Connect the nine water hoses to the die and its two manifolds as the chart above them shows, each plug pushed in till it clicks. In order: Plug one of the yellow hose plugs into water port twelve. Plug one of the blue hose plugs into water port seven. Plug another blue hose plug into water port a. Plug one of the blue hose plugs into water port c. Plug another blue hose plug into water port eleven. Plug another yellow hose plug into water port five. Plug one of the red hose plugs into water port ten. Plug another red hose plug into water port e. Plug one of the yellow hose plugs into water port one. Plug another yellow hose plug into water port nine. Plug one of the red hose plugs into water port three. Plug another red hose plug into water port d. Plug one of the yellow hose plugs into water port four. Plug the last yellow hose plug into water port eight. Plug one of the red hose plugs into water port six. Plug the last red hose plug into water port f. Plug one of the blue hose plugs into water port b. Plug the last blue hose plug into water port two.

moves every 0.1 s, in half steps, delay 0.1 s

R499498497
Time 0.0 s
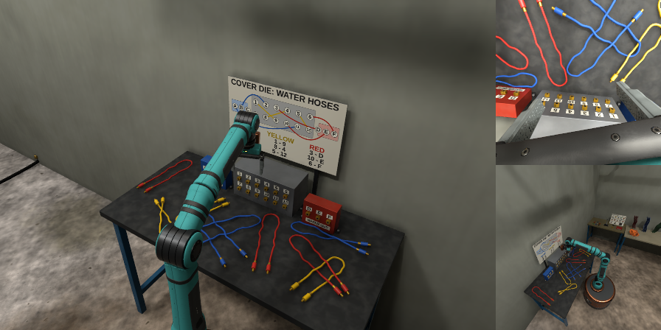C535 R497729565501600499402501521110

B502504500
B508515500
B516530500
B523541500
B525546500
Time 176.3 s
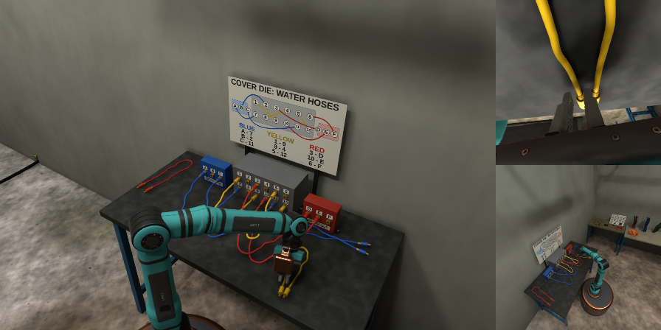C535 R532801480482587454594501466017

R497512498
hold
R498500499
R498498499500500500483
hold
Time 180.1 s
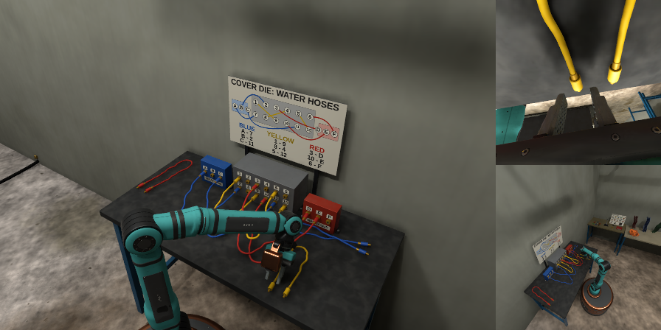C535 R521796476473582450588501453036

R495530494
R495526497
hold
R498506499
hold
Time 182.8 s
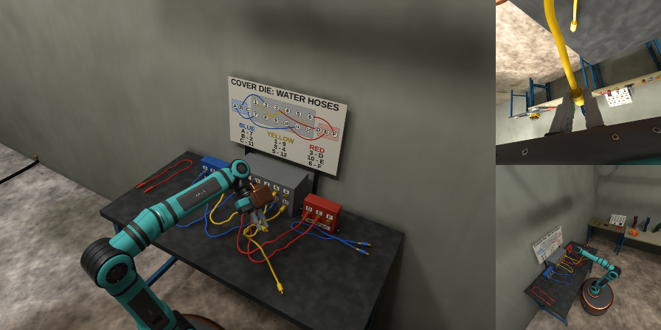C535 R512739493546562437580501560016

R482378544490430486500
R484376545491430484500
R485374543492430483500
R486372541494430481500
R487370540495430482500
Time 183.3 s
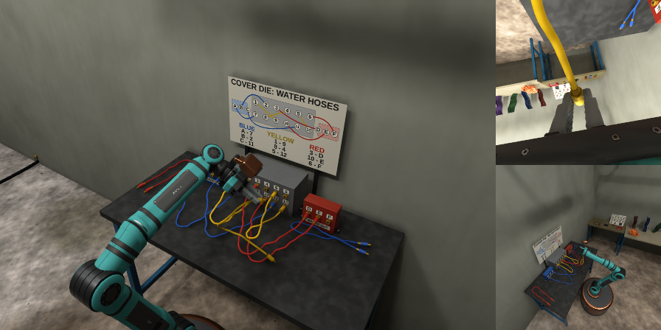C535 R509713503578552464541501591016

R486368541496428481500
R478376546501428481500
R465392551502428482500
R445418562505428486500
R426444573505426489500
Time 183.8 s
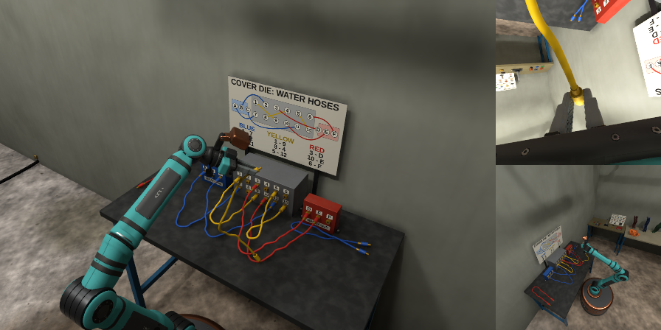C535 R505688513591540508491501600016

R405474585505426493500
R390496592505426496500
R380516597503428499500
R378526593502432501500
R388528585501440503500
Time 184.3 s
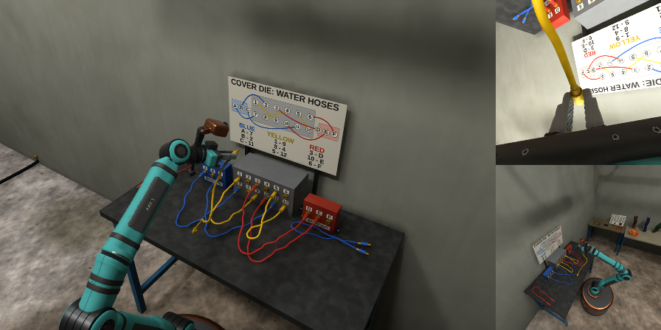C535 R484684532577535553443502582016

R400528575501448503500
R416524566501454503500
R430522556501462503500
R454514539501474503500
R475508522
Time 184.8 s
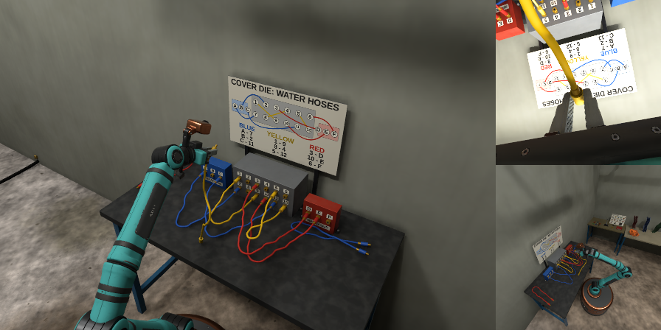C535 R464689547553536577417502556016

hold
hold
hold
hold
hold
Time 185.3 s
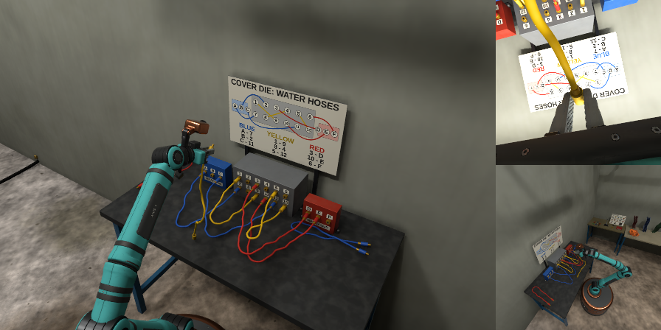C535 R463690548551536578416501555016

hold
R502502501
hold
hold
hold
